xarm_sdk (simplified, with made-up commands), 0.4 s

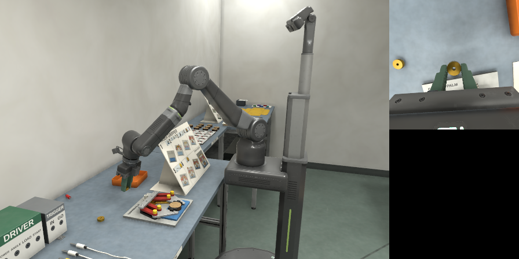R 542 418 85, 23 -3 -97, -10 -99 1, 26. Base. Camera -125 1458 644, 31 -92 -24, -95 -32 0
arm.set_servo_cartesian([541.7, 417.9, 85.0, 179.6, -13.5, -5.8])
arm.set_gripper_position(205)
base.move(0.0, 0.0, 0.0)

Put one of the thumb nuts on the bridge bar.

arm.set_servo_cartesian([446.9, 471.7, 81.8, 179.8, -13.3, -5.8])
arm.set_gripper_position(0)
base.move(-0.1, 0.1, 0.0)
